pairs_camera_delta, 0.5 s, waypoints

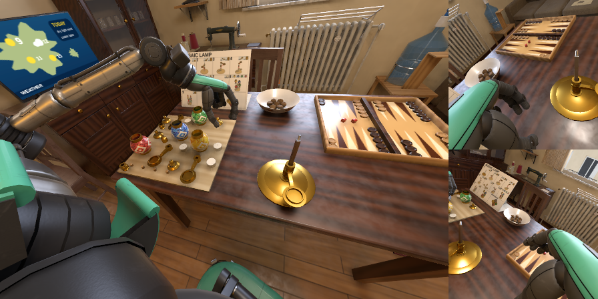R 446 -41 150, -26 57 78, -14 -82 55, 96, tips 15 -12 123, 21 106 124, 4 106 125, -13 107 122, -28 104 102. L 0 -88 430, 27 81 52, -82 48 -32, 40, tips 15 -19 124, 24 -74 125, 6 -74 125, -10 -40 66, -21 -39 60. Base. Head 35 37. Camera 475, -11 -69 -72

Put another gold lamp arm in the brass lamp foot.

R: position x=+0 y=+0 z=+0 thumb thumb_x=+0 thumb_y=+0 thumb_z=+0 | L: position x=-107 y=-4 z=+66 rotation rx=+9.2 ry=+19.2 rz=+23.2 grip=+1 thumb thumb_x=+0 thumb_y=+0 thumb_z=+0 little little_x=+0 little_y=+0 little_z=+0 | base forward=+0 left=+0 turn_left=+0.0
